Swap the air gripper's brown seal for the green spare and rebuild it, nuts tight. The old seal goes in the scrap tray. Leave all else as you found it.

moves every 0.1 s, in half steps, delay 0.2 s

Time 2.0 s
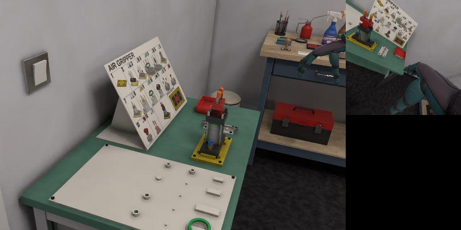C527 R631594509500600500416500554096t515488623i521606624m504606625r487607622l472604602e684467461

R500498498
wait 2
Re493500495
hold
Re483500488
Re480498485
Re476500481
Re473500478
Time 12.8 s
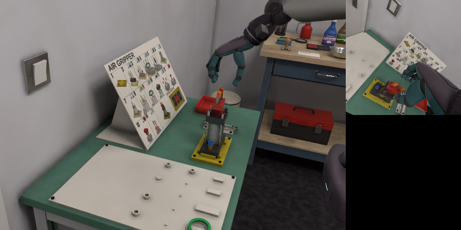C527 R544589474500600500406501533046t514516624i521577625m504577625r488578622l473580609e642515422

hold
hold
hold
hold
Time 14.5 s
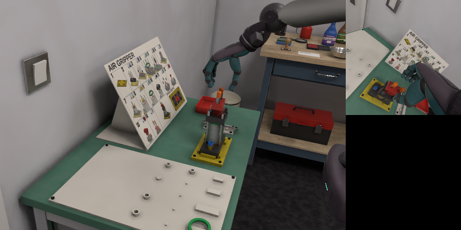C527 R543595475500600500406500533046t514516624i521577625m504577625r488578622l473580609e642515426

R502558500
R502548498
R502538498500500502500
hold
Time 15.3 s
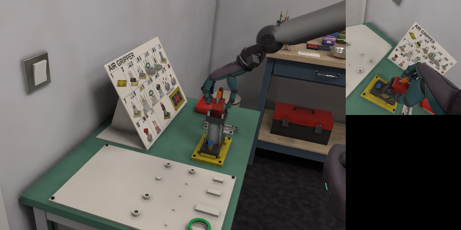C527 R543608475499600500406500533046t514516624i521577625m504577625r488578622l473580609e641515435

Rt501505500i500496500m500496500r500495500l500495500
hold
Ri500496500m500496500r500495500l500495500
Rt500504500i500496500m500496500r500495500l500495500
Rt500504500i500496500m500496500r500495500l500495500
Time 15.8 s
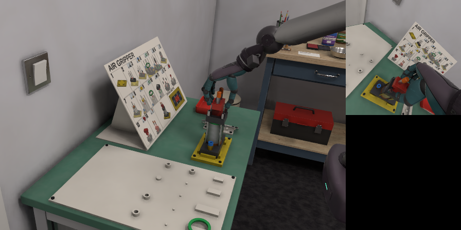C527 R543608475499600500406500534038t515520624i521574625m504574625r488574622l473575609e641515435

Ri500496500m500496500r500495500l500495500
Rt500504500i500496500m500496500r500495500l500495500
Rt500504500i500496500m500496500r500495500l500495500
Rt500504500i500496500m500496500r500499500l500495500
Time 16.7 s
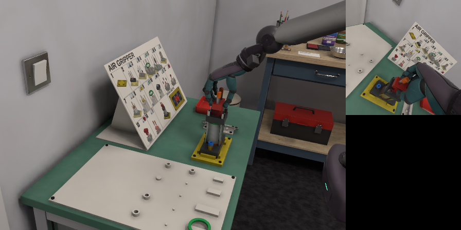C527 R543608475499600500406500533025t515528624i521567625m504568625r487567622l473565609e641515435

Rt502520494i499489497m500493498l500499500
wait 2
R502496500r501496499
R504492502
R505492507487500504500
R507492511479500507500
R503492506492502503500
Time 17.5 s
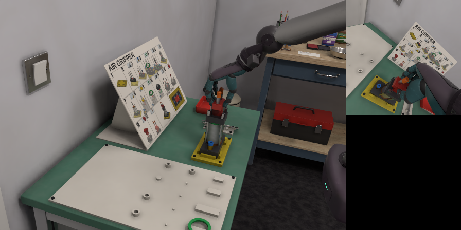C527 R543607475499600498406500533024t515528624i521567625m504567625r488567622l473564609e641515435

R500494498510502497500
R500494488527500491500
R498494486532500490500
R499494492515500496500
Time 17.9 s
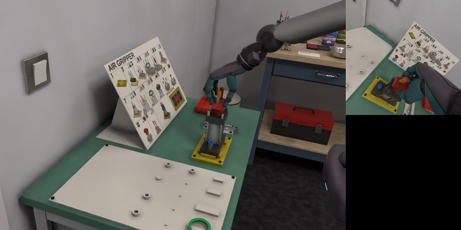C527 R543607475500600499406500534024t516528624i521567625m504567625r488567622l473564609e641515435

R502494502494500503500
R507492511475500509500
R506492515468500512500
R505492509485500506500
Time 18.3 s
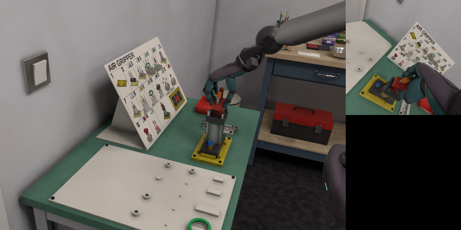C527 R543607475500600501406500533024t516528624i520567625m504567625r488566622l473564609e641515434

R500494498508500499500t500520494
R500494488527500491500
R498494486532500490500
R499494492515500496500
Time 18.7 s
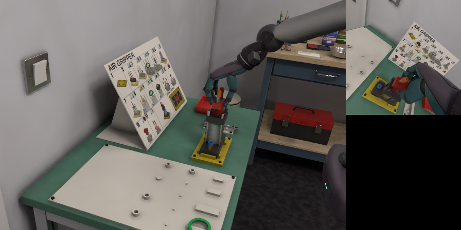C527 R543607475500600499406500533024t516528624i520567625m504567625r488566622l473564609e641515434

R502492502492500503500
R505492511475500509500
R506492515468500512500
R505492509485500506500
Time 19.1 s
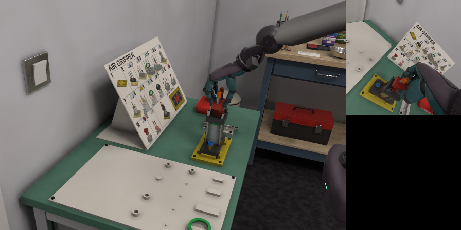C527 R543607475500600500406500533024t516528624i520567625m504567625r488566622l473564609e641515434

R502494498508500497500
R500494488527500491500
R498496486534502490500t499519494
R499494494515500496500
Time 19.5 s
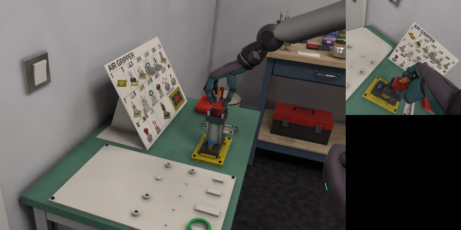C527 R543607475500600499406500533024t516528624i520567625m504567625r488566622l473564609e641515434

R501492504492500503500
R506492513472500511500
R506492515468500512500
R505492507487500506500
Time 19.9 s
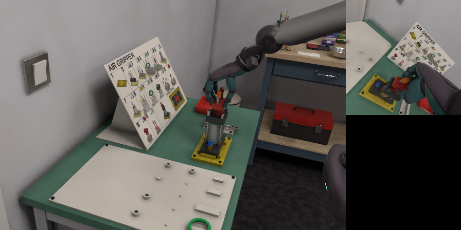C527 R543607475501600500406500533024t516528624i520567625m504567625r488566622l473564609e641515434

R500492498508500497500
R498494488527500491500
R498494486532500490500
R499492492515500496500
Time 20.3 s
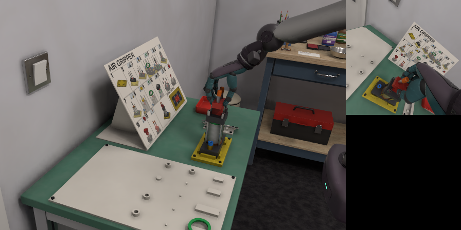C527 R543607475500600499406500533024t515528624i520567625m504567625r488566622l473564609e641515434

R504492502491500505500
R506492513472500511500
R506492517468500512500
R505492509485500506500
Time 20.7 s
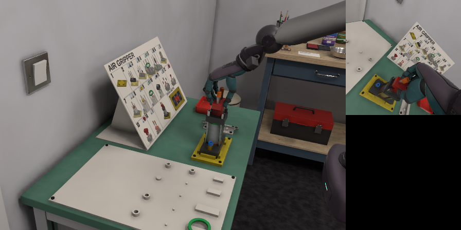C527 R543607475500600500406500534024t515528624i520567625m504567625r488566622l473564609e641515433

R500492498508500497500
R498494488527500491500
R496494483534500490500
R499492492515500496500
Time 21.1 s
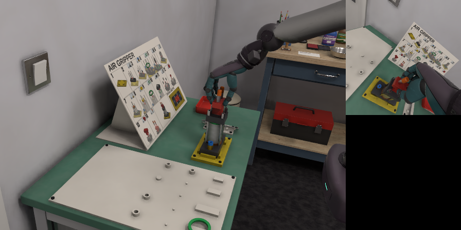C527 R543607475500600499406500534024t515528624i520567625m504567625r488566622l473564609e641515434

R504492502492500503500
R506492513473500509500
R506492517468500512500
R505492509485500506500
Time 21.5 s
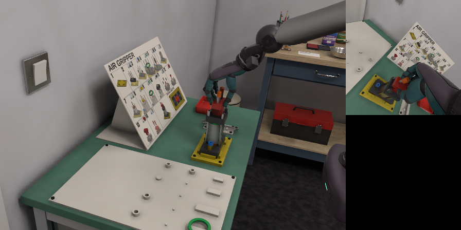C527 R543607475501600500406500534024t515528624i520567625m504567625r488566622l473564609e641515433

R502492500506500499500
R501492494515500496500
hold
R500492498
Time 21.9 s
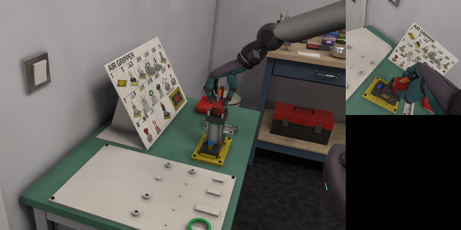C527 R543606475499600497406500533024t515528624i520567625m504567625r488566622l473564609e641515434

hold
hold
Rt498519493i500489497m501493497r500497499
hold
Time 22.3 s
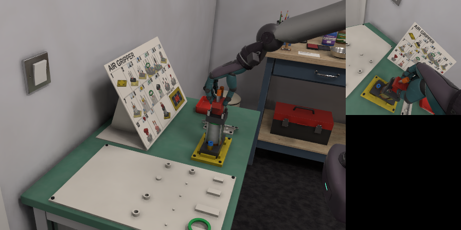C527 R543606475500600500406500534024t515528624i520567625m504567625r488566622l473564609e641515433

hold
R505498507487500504500
R507496509479500507500
R505496505492500503500
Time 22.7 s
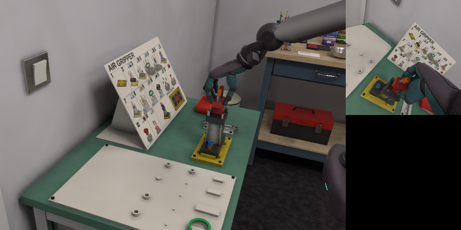C527 R543606475499600498406500534024t515528624i521567625m504567625r488566622l473564609e641515433

R502498496510500497500
R498500486527500491500
R498500484532500490500
R501500492515500496500
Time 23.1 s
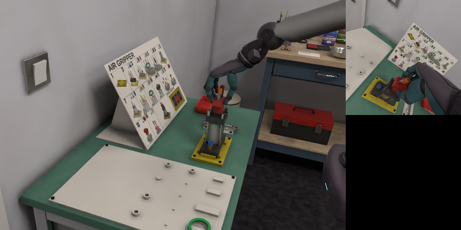C527 R543606475499600499406500534024t514528624i521566625m504567625r488567622l473564609e641515433

R503498504492500503500
R506498515473500509500
R506498517468500510500t500520494r500498500
R505498509485500506500
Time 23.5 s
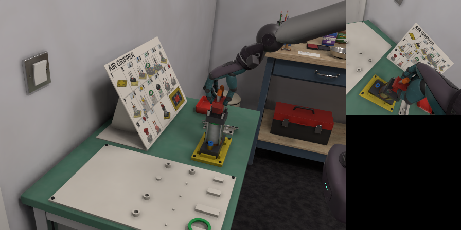C527 R543606475500600501406500534024t514528624i521566625m504567625r488567622l473564609e641515433

R501498496508500497500
R498500486527500491500
R496500483532500488500r500496499
R499498492515500496500
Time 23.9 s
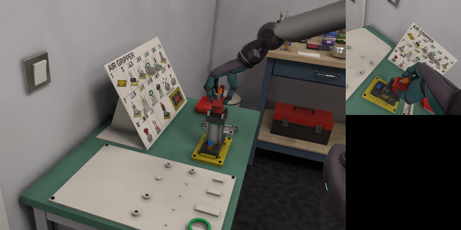C527 R543606475500600499406500534024t514528624i521566625m504567625r487567622l473564609e641515433

R503498504492500503500
R508496515472500511500
R508496517468500512500
R505498509485500506500
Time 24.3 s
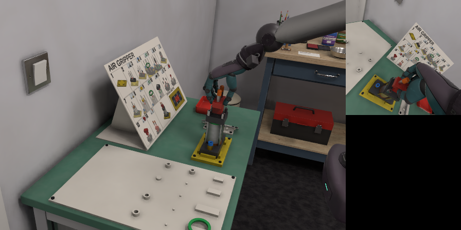C527 R543606475500600501406500534024t515528624i521566625m504567625r487567622l473564609e641515433

R500498498506500499500
R499498492515500496500
hold
hold
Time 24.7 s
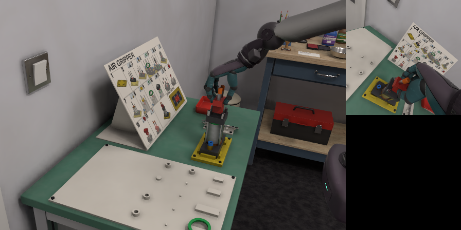C527 R543606475499600497406500534024t515528624i521566625m504567625r487567622l473564609e641515433

hold
hold
Rt501520494
hold
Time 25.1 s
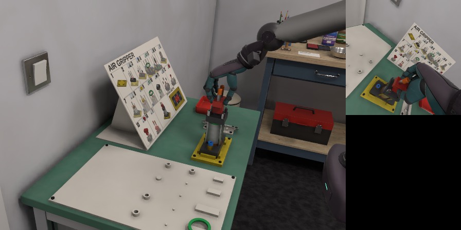C527 R543606475499600500406499534024t515528624i521566625m504567625r487567622l473564609e641515432

hold
R502494500
R502490500
R502486500
R502486500
hold
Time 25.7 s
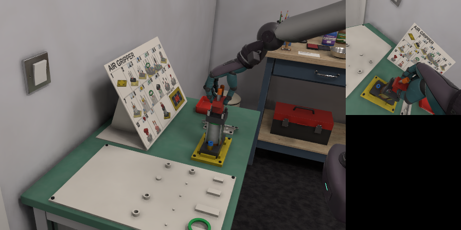C527 R543605475500600500406500534024t515528624i521566625m504567625r487566622l473564609e641515432

R502492502
hold
hold
hold
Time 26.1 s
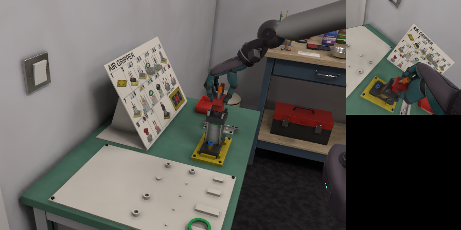C527 R543604475499600500406500534024t515528624i521566625m504567625r487566622l473564609e641515431

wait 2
R502486500
R502474500
R502464500
R502464500
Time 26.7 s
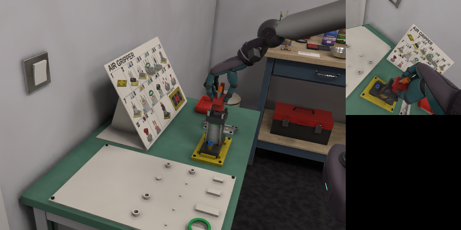C527 R543603475499600500406500534024t515528624i521566625m504567625r487566622l473564609e642515430

R502474498
R502484500
R502492500
hold
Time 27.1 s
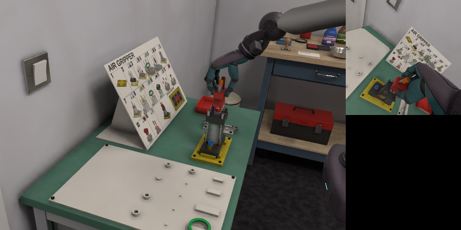C527 R543598475499600500406499534024t515528624i521566625m504567625r487566622l473564609e642515428

hold
hold
hold
R487498488500506500500
R471500474500512498500
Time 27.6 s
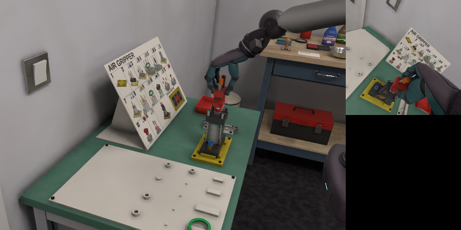C527 R543597475499600500406500534024t515528624i521566625m504567625r487566622l473564609e642515428

R448500453502520498500
R431500439502526498500
R416498429502532498500
R406500419502536500500e430512586
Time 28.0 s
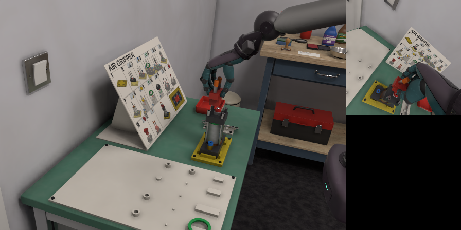C527 R537598469501600500409501542024t515528624i521566625m504567625r487566622l473564609e641515433

R395506420504538501500
R384516427504538502500
R378532442504532502500
R376550458
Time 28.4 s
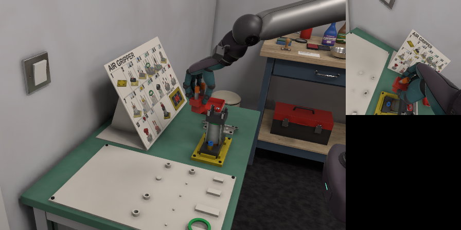C527 R521599457503600501419502559024t515528624i521566625m504567625r487566622l473564609e627517446

R378564474
R381574487
R382580493
R383582497
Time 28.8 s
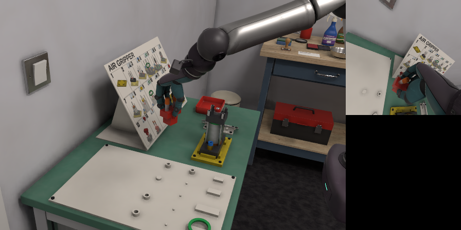C527 R501608452503600502424501565024t515528624i521566625m504567625r487566622l473564609e604527453

R383582497
R383582499
R393582498
R413584501
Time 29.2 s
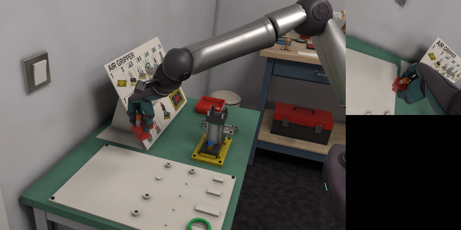C527 R481621451503600502425501566024t515528624i521566625m504567625r487566622l473564609e585540454

R441580503e436576494
R469570502e458554499
R487554504
R498538502
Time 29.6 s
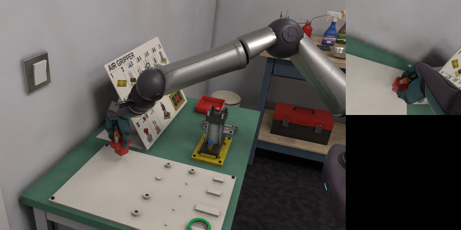C527 R470635451503600502425501566024t515528624i521566625m504567625r487566622l473564609e573553453

R502522502
R502512500
hold
hold
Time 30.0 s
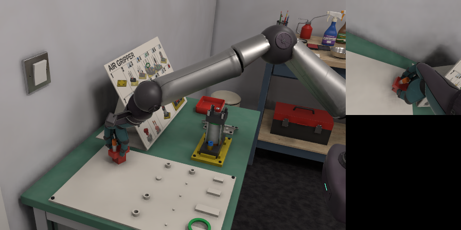C527 R469640451502600502424500566024t515528624i521566625m504567625r487566622l473564609e571555453

hold
Rt500510498i500495499m500497499r500498500
Rt501500500i500499500m500499500r500499500
Rt500498500i500502500m500502500r500502500l500502500
Rt500496500i500504500m500504500r500505500l500505500
Rt499490500i500511500m500511500r500513500l500513501
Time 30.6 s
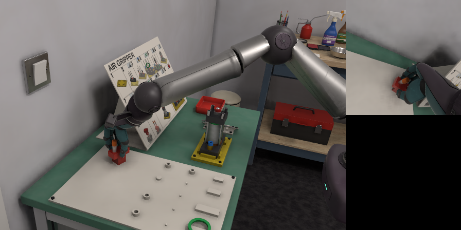C527 R469640451502600502424500566027t516526624i521567625m504567625r487567622l473564609e571555453

Rt500490500m500509500r500510500l500513500
Rt500493500i500506500l500510500
Rt500498500l500505499
hold
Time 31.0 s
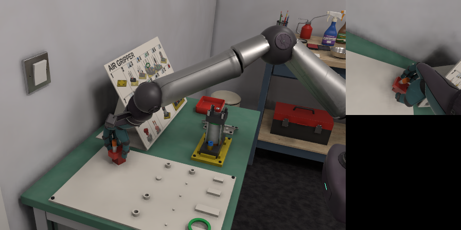C527 R469640451502600502424500565046t515516624i521578625m504577625r487578622l472578610e571555453

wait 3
R504482502
R504462502
R502436502
R502420500
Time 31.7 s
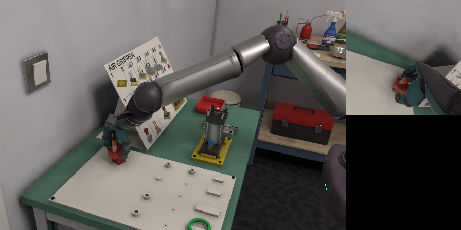C527 R469639451502600502424500565047t515516624i521577625m504577625r487578622l472580609e572554453

R502422500
R502436500
R504460502
R504478501
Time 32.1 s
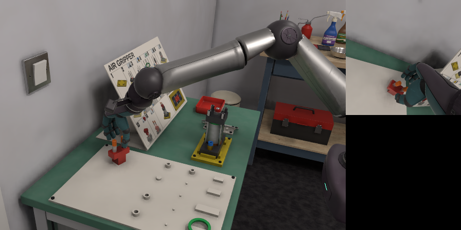C527 R469628451502600502424500566047t515516624i521577625m504577625r487578622l472580609e575550452

hold
hold
hold
hold
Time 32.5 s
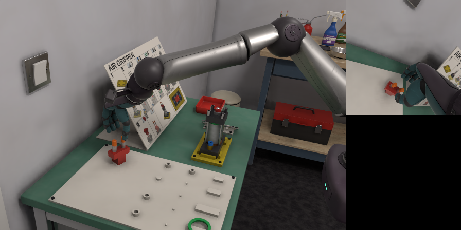C527 R469624451502600502424500566047t515516624i521577625m504577625r487578622l472580609e575550452

Rt500499500i500501500m500499500
Rt500493501i499508502m500490497r500494498l500498500
Rt500483501i497518501m501475480r501477487l503484497
R502498502t500476499i495521499m501469461r502465467l506463482
Rt500479498i495520497m501478456r503470452l506462463
Ri497512497m500491474r502484462l506478459
